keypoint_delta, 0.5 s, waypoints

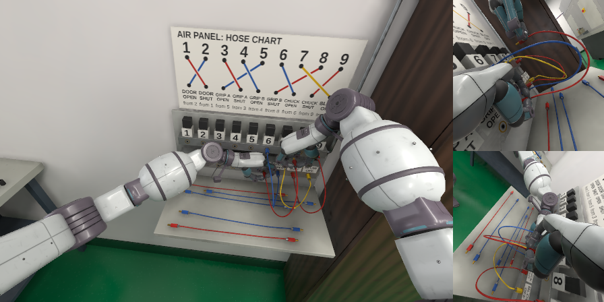R 251 466 512, 22 96 17, -96 18 22, 0, tips 24 45 133, 28 72 136, 9 55 79. L 186 607 593, 59 80 7, -80 59 -4, 0, tips 25 -45 133, 28 -71 136, 9 -56 79. Base. Camera 708, 3 63 78, 100 -4 0

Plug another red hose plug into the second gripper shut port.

R500500500t501508496i501492496m500500500 L496497503496503499503497499t500493497i501507496m500500501 B500500500
